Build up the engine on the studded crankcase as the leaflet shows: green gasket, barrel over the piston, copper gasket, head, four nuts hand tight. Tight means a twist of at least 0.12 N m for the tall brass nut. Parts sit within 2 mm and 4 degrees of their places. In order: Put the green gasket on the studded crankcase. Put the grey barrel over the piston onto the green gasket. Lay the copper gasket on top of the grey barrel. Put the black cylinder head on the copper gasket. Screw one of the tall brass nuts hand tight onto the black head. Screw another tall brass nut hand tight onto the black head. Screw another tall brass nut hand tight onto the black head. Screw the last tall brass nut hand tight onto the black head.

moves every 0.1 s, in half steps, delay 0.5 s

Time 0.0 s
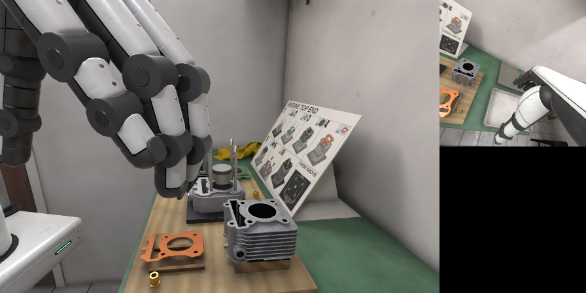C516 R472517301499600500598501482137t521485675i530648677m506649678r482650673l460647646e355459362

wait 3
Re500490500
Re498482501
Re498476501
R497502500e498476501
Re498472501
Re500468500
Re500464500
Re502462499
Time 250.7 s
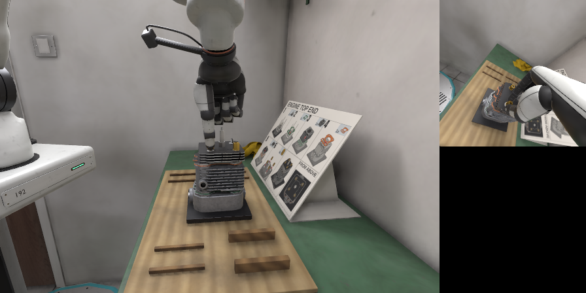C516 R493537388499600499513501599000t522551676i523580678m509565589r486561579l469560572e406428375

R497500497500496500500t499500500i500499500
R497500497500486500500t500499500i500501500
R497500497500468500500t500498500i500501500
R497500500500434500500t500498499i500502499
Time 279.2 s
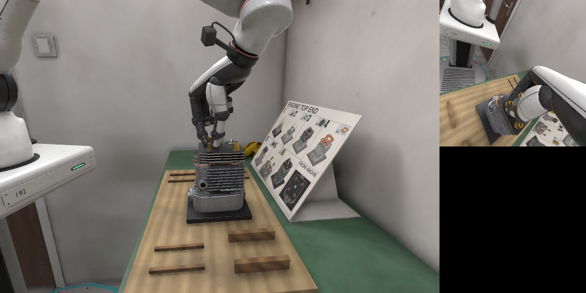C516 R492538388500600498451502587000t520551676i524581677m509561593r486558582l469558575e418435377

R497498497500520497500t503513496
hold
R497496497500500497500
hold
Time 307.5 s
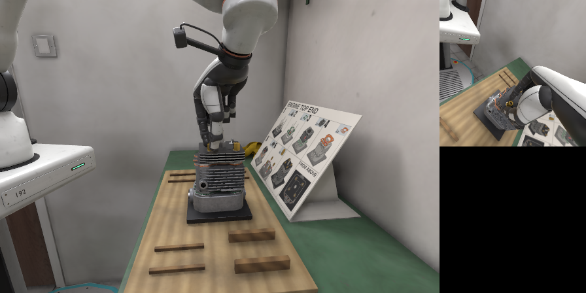C516 R493538388500600499462501593010t521544677i522589678m509561605r486557594l470556585e416434376

R499498498499532498500t500502500
R497498500499546498500t501511496i502485495m500500498r500500498l500500498
R497498500502554499500t502522491i504473490m501499495r500500496l500500496
R497498497502554499500t504532487i507464485r500500496l501500496
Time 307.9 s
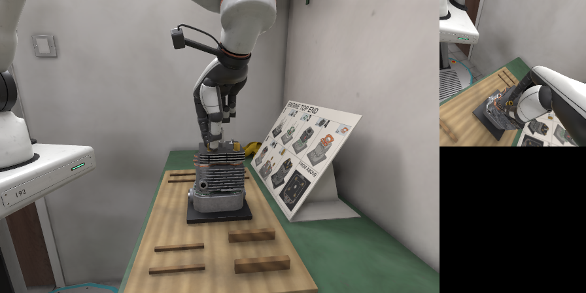C516 R493538388500600500466500594002t522549677i523583679m508562605r486557594l470556585e415433375

R497496497500554497500t505532487i506467485m500500495r500500496l501501496
R500496497500550497500m500500495r500500496l501501496
R499496496500530497500t508529488i505472487r500500496
Rt508528489i504471487m500500496r500501496l500501497
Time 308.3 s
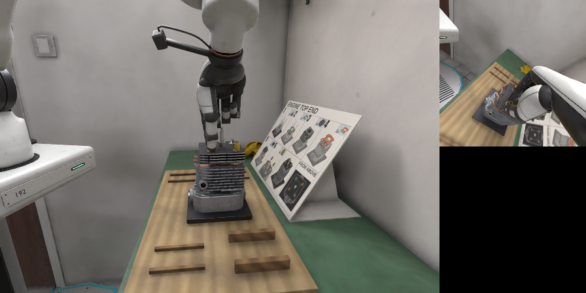C516 R493538388500600499492501600000t521551676i523581678m508562605r486557593l470556584e410430375

R500498497499502498500i504471486m500500496r500501496l500501497
hold
R499498496t510528489m500500496r499501496l500501497
Rt509522492i504478490r500501498
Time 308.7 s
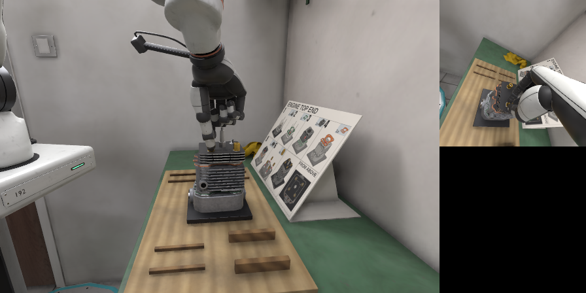C516 R493538388500600500530500595000t516555674i525575677m509561597r486557587l470557578e400424376

Rt504508498i502492497m500501500r500500501l500500501
Rt501500500i499500500m500500502
Rt499499500i498500500
Rt500498499i499500499
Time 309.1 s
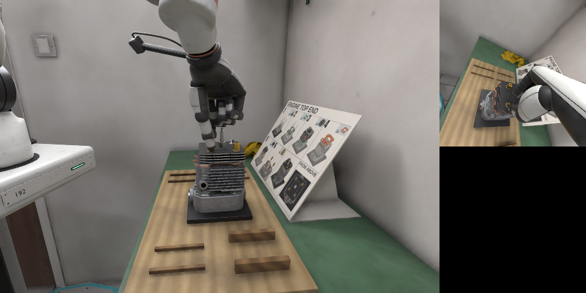C516 R492538388500600500531500595000t514554675i524576677m509561594r486558583l470558575e399424376

Rt501498500i499500499m500500501
Rt503495500i499504499m500500502r500500502l501499501
Rt506492501i498508499m500501505r500499503l500499502
Rt507492501i497509499m500501506l499500504
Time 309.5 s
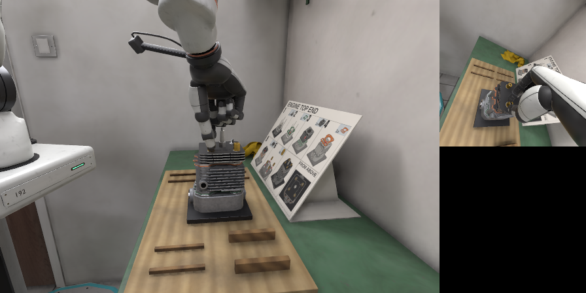C516 R492538388500600500531500595000t513552675i524579678m509562593r486558583l469558576e399424376

Rt505497501i497508499m500501505r500500503l500500505
Ri498502501m500500503r500500503l500500504
Ri500499501m499500503
Rm499500503r500500503l500500502
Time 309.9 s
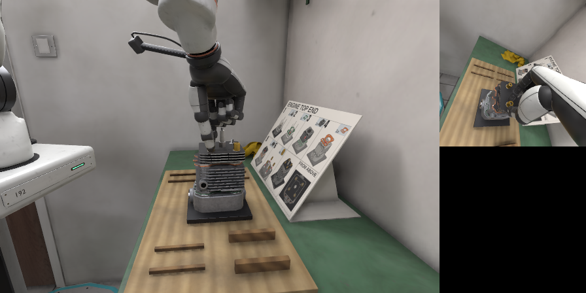C516 R492538387500600499531500595003t515549675i524583678m509562595r486558585l470557576e399424376

Rr499500503
Rm500500502l501499502
Rm500499502r500500503
hold
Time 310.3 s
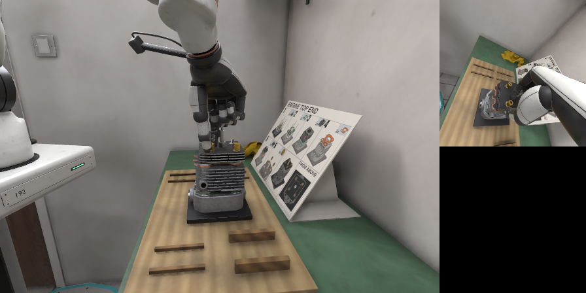C516 R493538387501600499531500595012t521544676i521591678m509563601r486557589l469557581e399424376

R498498501m500500501l501499501
hold
R498498501
hold
hold
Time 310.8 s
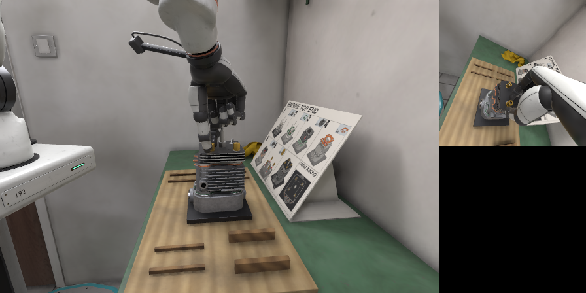C516 R493538387501600499531500595011t521544676i522590678m509562605r486557593l470556584e399424376

R497470500500488500500t500496500i499503500
R500442503500476500500
R504426520500460500500
R511428543500446500500
R521454574500438503500i500501500
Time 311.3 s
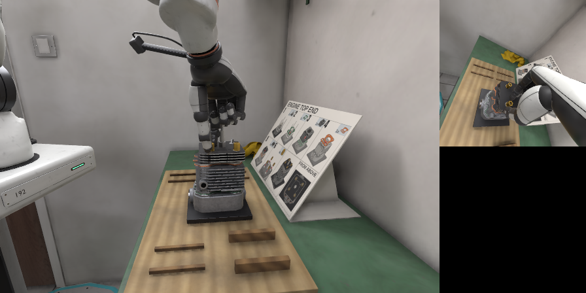C516 R493538388501600499531500595011t521544676i522590678m509562605r486557594l470556585e399424376

R526488596500438503500
R531504608500438503500
R529508609500438503500
R528520605501436502500
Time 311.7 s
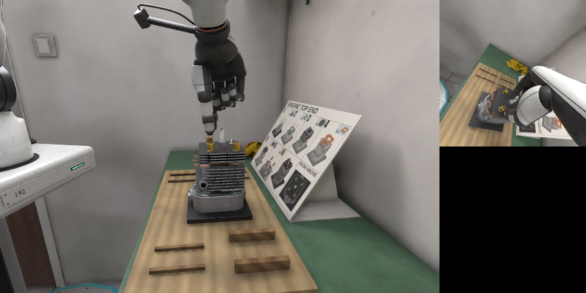C516 R494524392502600499503500600016t521540676i521592678m509562606r486557594l470555585e401425378

R523538593501434502500
R516568562501440502500
R507596530500446500500
R501610510502450499500
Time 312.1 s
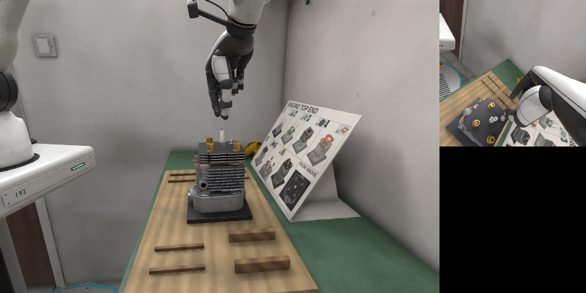C516 R500522411501600499463501593016t521540676i522592678m509562606r486557594l470555585e414432383

R497610503502456499500
R497606497500458500500
R499604498500458500500
R497586500500464497500
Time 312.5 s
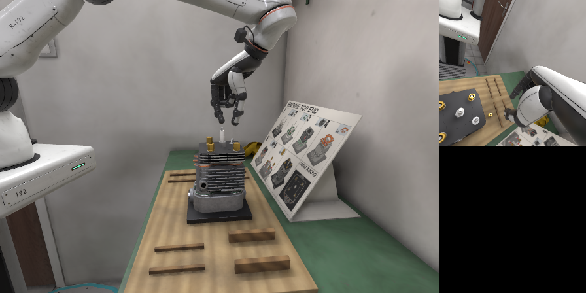C516 R505537428500600499421501562016t521540676i522592678m509562606r486557594l470555585e434452396

R497564500500474497500
R497532500499486498500
R499510498
hold
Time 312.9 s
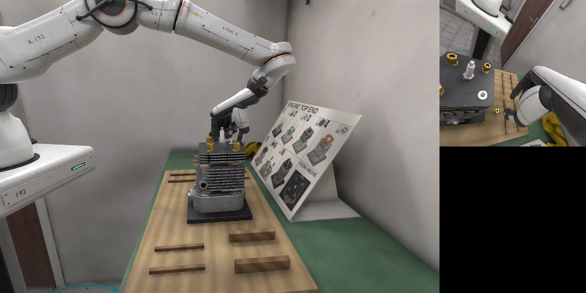C516 R505558429500600500407500536016t521540676i522592678m509562606r486557594l470555585e440463400

hold
hold
hold
hold
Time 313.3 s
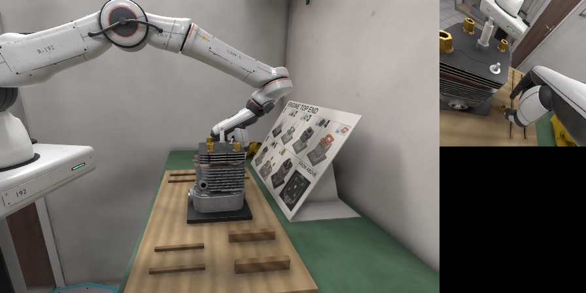C516 R505570429500600500402500520016t521540676i522592678m509562606r486557594l470555585e443472404

R497496497
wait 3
R500518497502504499500
R499536496502508499500
R499540496500508500500
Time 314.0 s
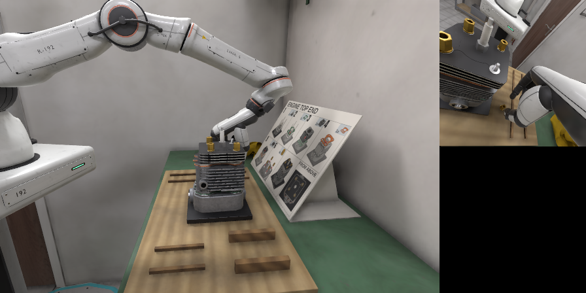C516 R505570429500600499402500521016t521540676i522592678m509562606r486557594l470555585e443471404

R499530498
R499522498502502499500
R497518500
R497510497
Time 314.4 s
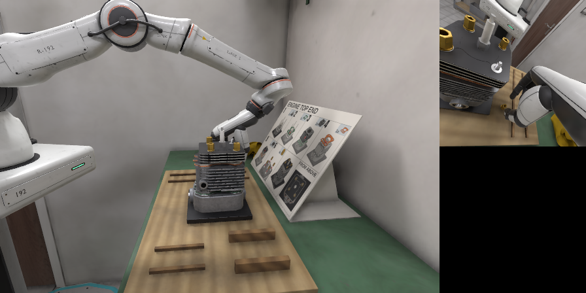C516 R505573428500600500403500523016t521540676i522592678m509562606r486557594l470555585e443472404

hold
hold
hold
R497498500t501502500i500498500
